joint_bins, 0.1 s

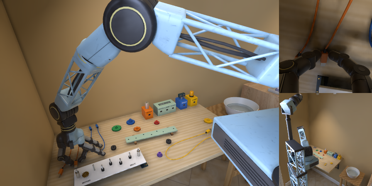R joints -74 64 -14 74 23 41 124, 387 759 23, -2 7 -100, 30 -95 -7, 14, tips 0 -21 177, 30 124 157, 0 16 177, -30 124 157. Torso joints 586. Camera -198 491 610, 90 -9 -43, -14 -99 -7

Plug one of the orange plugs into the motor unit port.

126 131 126 123 126 134 132 26 128 128 128 128 128 128 128 128 128 128 128 128 128
